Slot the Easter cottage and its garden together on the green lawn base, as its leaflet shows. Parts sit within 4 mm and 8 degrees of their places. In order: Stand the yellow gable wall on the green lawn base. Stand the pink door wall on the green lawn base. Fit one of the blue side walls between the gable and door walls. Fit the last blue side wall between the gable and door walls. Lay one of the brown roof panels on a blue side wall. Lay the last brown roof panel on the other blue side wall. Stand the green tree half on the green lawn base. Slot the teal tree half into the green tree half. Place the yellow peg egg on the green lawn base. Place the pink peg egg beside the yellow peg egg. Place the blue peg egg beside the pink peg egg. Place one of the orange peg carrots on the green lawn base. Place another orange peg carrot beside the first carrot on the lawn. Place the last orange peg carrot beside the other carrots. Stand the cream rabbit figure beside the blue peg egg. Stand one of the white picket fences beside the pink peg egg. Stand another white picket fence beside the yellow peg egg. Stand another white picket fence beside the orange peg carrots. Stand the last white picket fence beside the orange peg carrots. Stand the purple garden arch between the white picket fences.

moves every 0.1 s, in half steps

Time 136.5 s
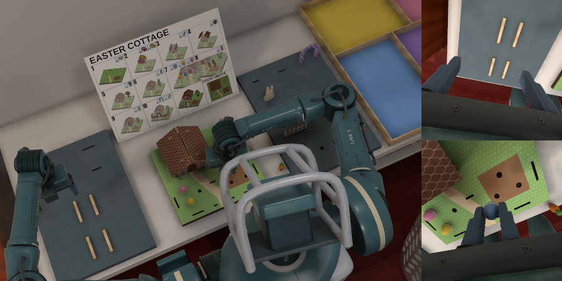C562 R493886426501600500599500516021e564825446 L384854394499600501591501542090e393800320

R406518462501500502500
R423524470
R443530481
R469532492
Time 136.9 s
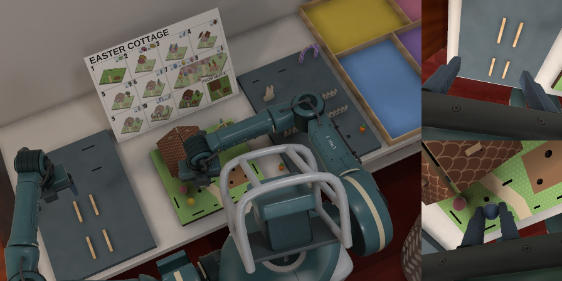C562 R476891420500600500599500516021e547829442 L384854394499600501591501542090e393800320

R486532497
R497520497
R500506500
hold
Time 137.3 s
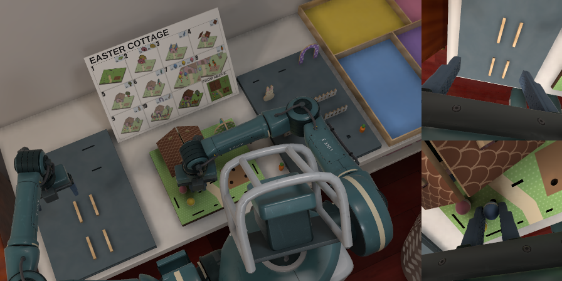C562 R474895419499600500599501516021e545831441 L384854394499600501591501542090e393800320

hold
R504508499
R506514500
R504514499
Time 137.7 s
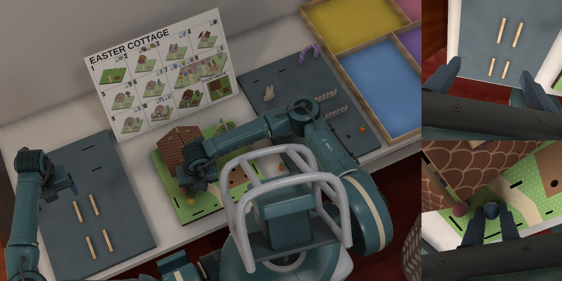C562 R475897419499600500599500516021e546832441 L384854394499600501591501542090e393800320

R500512500
hold
R500502500
hold
hold
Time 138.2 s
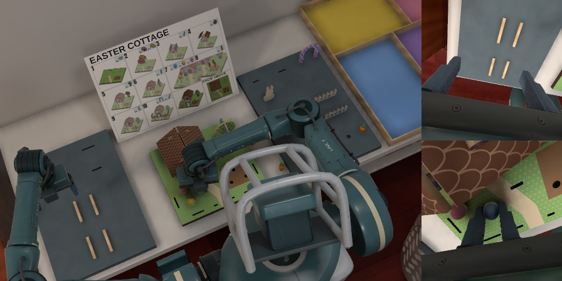C562 R475899419499600500599500516021e546833440 L384854394499600501591501542090e393800320

R500508502
R500514502
hold
R500506502
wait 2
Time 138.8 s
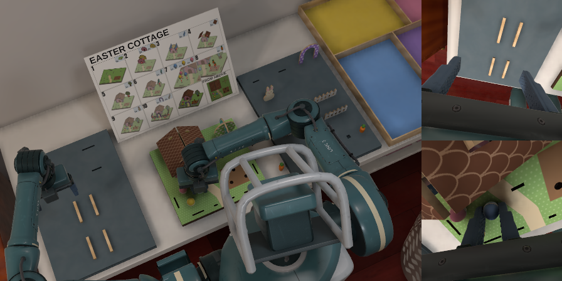C562 R475900419499600500599500516021e546833440 L384854394499600501591501542090e393800320

R502506500500500500514
R502506500500500500509
hold
hold
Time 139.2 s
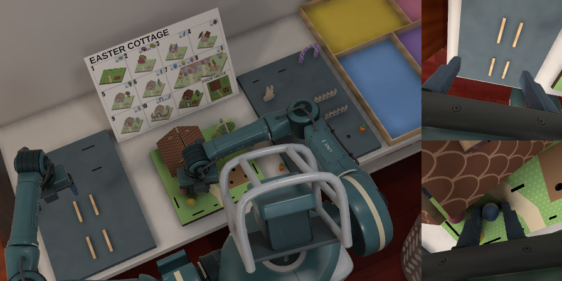C562 R475901419500600500599500516030e546834440 L384854394499600501591501542090e393800320

R500488500
R500466498
R504448499
R513440499
